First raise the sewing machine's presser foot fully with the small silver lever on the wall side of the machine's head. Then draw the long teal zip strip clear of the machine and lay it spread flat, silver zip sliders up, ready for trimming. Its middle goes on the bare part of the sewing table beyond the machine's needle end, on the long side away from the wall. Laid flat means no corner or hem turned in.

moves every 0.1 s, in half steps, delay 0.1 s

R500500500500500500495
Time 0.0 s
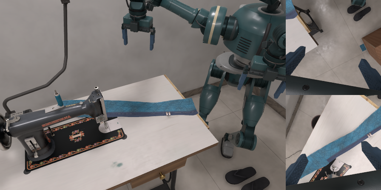C544 R497614447500600501593500463110e517582515 L604622384499600500593501464110e674594374

R497506497497500501500
R495514492494502504493e500508506
R490528481486504508500e501512513
R485540473479508511494e500522522
R479552466473510513500e492550521
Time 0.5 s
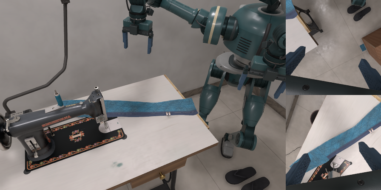C544 R494620443495599491592501460093e517585518 L604622384499600500593501464110e674594374

R476556461470508517495e494552521
R478558457470508517500
R480556458470510517495
R477556459470510517500
R476556461470510518494
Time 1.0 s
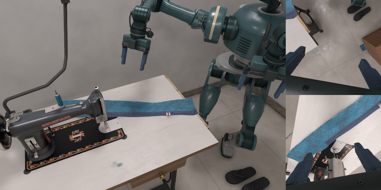C544 R488635432478591466588503452083e517592524 L604622384499600500593501464110e674594374

R476556461470510518500
R476554463470510517495
R476556463470510517500
R476556463470510517497
R477552464472510517500
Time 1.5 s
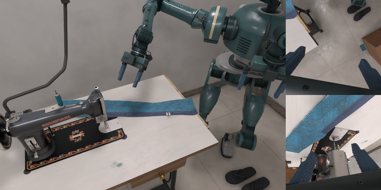C544 R483649422462576447583503444069e518592524 L604622384499600500593501464110e674594374

R479550466473510515500
R483542472478508513500
R487528482484504509500
R493514491492502505500
R497504497497502503500
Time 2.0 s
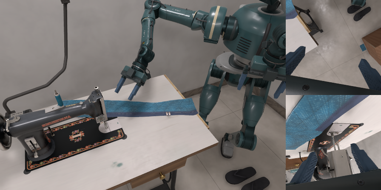C544 R479660415451559436580500439069e514600520 L604622384499600500593501464110e674594374

hold
hold
R491506496500500500460
R482514491500500500460
R468524483500500500460
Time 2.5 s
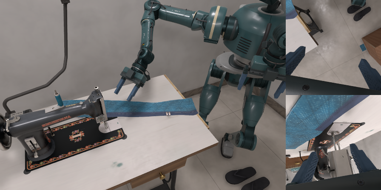C544 R477661414450559436579500439057e513602519 L604622384499600500593501464110e674594374

R458530480500500500460
R454534476500500500460
R452534475500500500461
R452534475
R454530476
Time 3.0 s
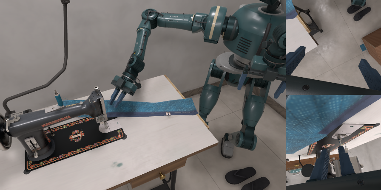C544 R464670407451559436579500439012e511613511 L604622384499600500593501464110e674594374

R458522476
R464514478
R467508479
R471504480
R473502481
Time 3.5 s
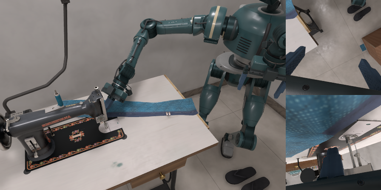C544 R455674401451559436579500439000e510621503 L604622384499600500593501464110e674594374

R476500484
R483492494
R489486502
R491482507
R492478510
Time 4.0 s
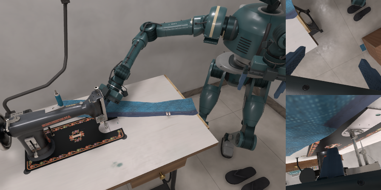C544 R451673400451560436579500439000e510622501 L604622384499600500593501464110e674594374

R493474508
R494474504
R496474500
R497474497
R499478497
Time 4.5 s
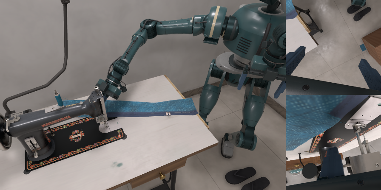C544 R450668402451559436579500439000e509619503 L604622384499600500593501464110e674594374

R499480497
R501486498
R499488497
hold
R499486497
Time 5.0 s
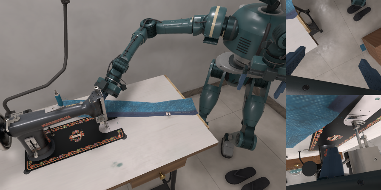C544 R450666402451560437579500439000e509619504 L604622384499600500593501464110e674594374

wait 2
R509488505
R518490513497500501514
R531494525497500501508
R537506531500502500527
R529514530500506500500
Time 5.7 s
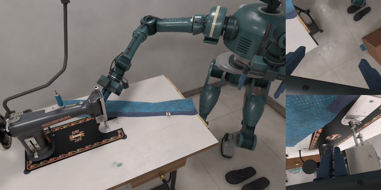C544 R454664406450559436579500439006e510614509 L604622384499600500593501464110e674594374

R517514528500512500540
R509516527502516501532
R503518525502516501540
R502516524501518503536
R502514524501518503500
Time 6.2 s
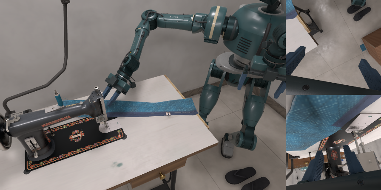C544 R458668413442559443571501429049e511611512 L604622384499600500593501464110e674594374

R501512520500514500500
R501508515500510500500
R501504509
R501502503500502500500
hold
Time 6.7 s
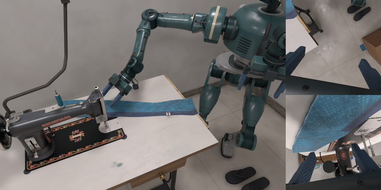C544 R458670417436558449564502423072e511611513 L604622384499600500593501464110e674594374

hold
R500502500503500499500
R500520500507500492500
R500540500513500483500
R500550500516500480500
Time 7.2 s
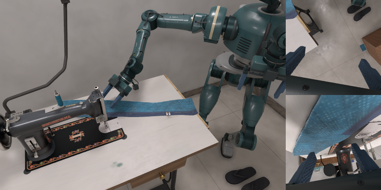C544 R458673417439563451563502423072e511612512 L604622384499600500593501464110e674594374

R502546501516500480500
R504532501
R503520503504500495500
R503522503
R503520503
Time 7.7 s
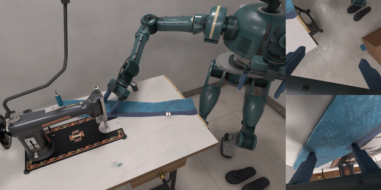C544 R459680417446572456563501423072e510616509 L605622384499600500593501464110e674594374

R514520503
R526520504
R544520504
R558518505508500497500
R573514504508500495500
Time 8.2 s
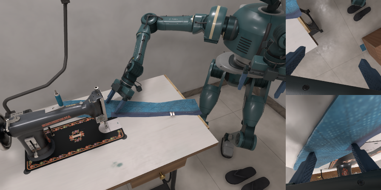C544 R467681417446573457563501423072e510615510 L605622384499600500593501464110e674594374

R587512503507500494500
R595510504507500494500
R599508505507500494500
R599504503507500494500
R597502503505500493500
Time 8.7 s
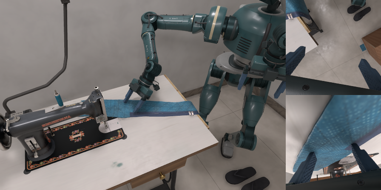C544 R488680418449576460563502423072e511614511 L604622384499600500593501464110e674594374

R597502503505500493500
R598500501504500495500
R598498501504500495500
R595498502504500495500
R595500502504500495500
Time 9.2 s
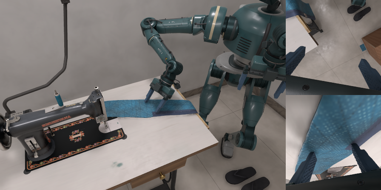C544 R517680419454581464564502423072e510622505 L604622384499600500593501464110e674594374

R595506502504500495500
R593512497503498497500
R588516488503494497500
R574516475503490497500
R558514460503484499500
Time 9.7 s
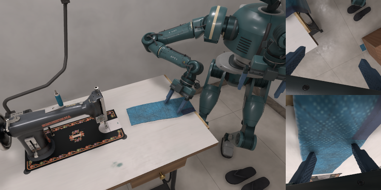C544 R541680416457582463567501425072e513638492 L605621384499600500593501464110e674594374

R544512446504480500500
R536514439504476500500
R531518435503474499500
R531522435503474499500
R529524436504476500500
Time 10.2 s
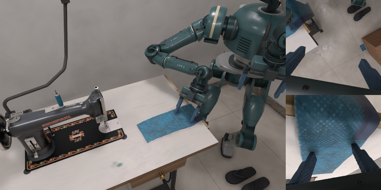C544 R551680400466582454581501441072e518645478 L605621384499600500593501464110e674594374

R526526437504476500500
R516528440504478500500
R502530443506480500500
R481532448506484500500
R460532453504490501500
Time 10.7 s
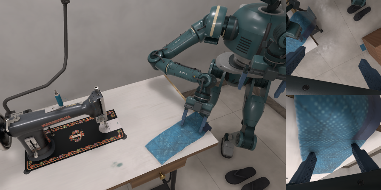C544 R555681385474582449590501456072e520647470 L605621385499600500593501464110e674594374

R435534458501494503500
R414536461501498503500
R403536463501500503500
R400538464501502503500
R402538465501502503500
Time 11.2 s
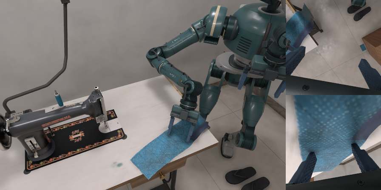C544 R535681372475578443591501460072e518643471 L605621385499600500593501464110e674594374

R399538466501502503500
R399538466501502503500
R399538466501502503500
R402538465501500503500
R401538467501500503500
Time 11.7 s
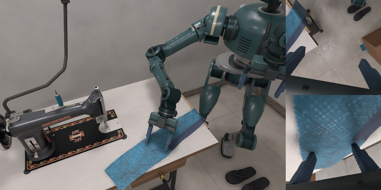C544 R511681361473575439592501460072e518640469 L605621385499600500593501464110e674594374

R403538468501502503500
R409538470501502503500
R419536476
R431536480504502501500
R447536486
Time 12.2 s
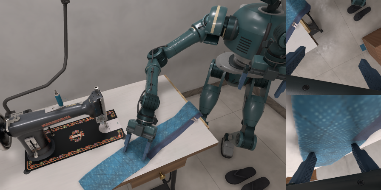C544 R491681352471572436592501460072e520639461 L605621385499600500593501464110e674594374

R462534494
R474534501
R483534504
hold
hold
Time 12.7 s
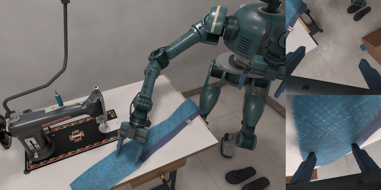C544 R487681350471571436591501460072e521638458 L605621384499600500593501464110e674594374

hold
hold
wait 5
R487532506506504500500
R481530504506508500500
R475528499506510500500
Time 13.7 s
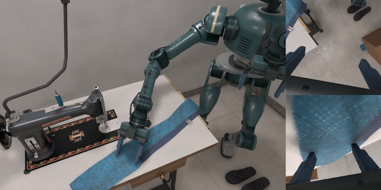C544 R486681350470571436591501458072e521638457 L605621384499600500593501464110e674594374

R471528498507512498500
R469526497506514500500
R471526498506514500500
R471524498504514500500
R469524497504514500500
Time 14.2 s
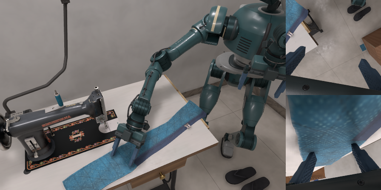C544 R481681348464572440586501449072e524636451 L605621384499600500593501464110e674594374

R469524497504514500500
R471524498504514500500
R471524498504514500500
R473524498504512500500
R478524502504510500500
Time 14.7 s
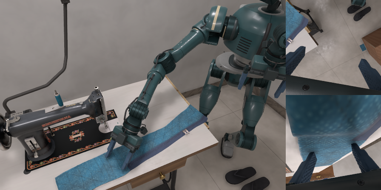C544 R475681345458572445580501440072e528634443 L605621384499600500593501464110e674594374

R485524505
hold
hold
R492524510
R491524514504498500500
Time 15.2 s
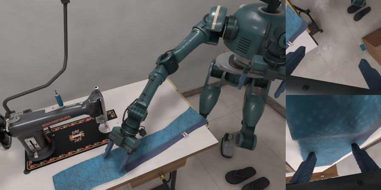C544 R474681344456572446578501438072e529633442 L605621384499600500593501464110e674594374

R488522519504494500500
R487522523504492500500
R488522521504492500500
hold
R491522512504498500500
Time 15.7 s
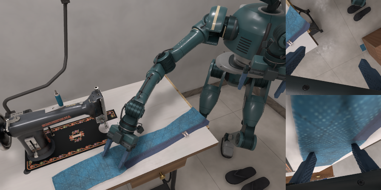C544 R473681347460572443582501443072e527634446 L605621384499600500593501464110e674594374

hold
hold
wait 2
R492518510
R492510510
R495498509
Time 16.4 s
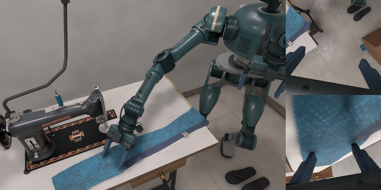C544 R473681347460572443583501444072e526634446 L605622384499600500593501464110e674594374

R496482509504502501506
R503462516
R511450528500500500513
R525454552
R538460574500500500508
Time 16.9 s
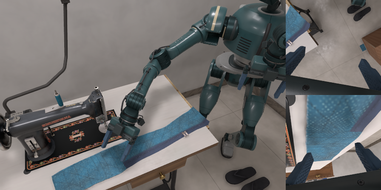C544 R476671354460573444582502443085e520634456 L604622384499600500593501464110e674594374

R546464588
R550464589500500500508e464484600
R550464589e470474596
R550466589501500498508e477468590
R548466589
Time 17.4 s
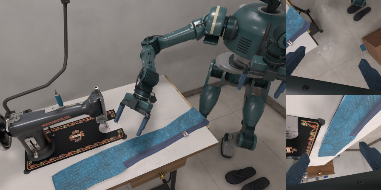C544 R488662375459572444582502443106e512631478 L604622384499600500593501464110e674594374

R547468586
R540474571502498501500
R528482549
R514492525
R503498510
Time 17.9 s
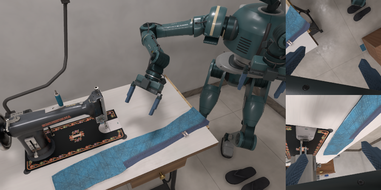C544 R498655393460573444583503444110e509621498 L604622384499600500593501464110e674594374

hold
hold
hold
hold
hold
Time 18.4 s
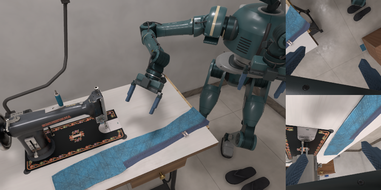C544 R498655394460573445582503444110e509621499 L604622384499600500593501464110e674594374

hold
hold
hold
hold
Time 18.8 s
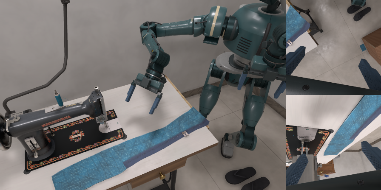C544 R498655394460573445583503444110e509621498 L604622384499600500593501464110e674594374

hold
hold
hold
hold
hold
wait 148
done
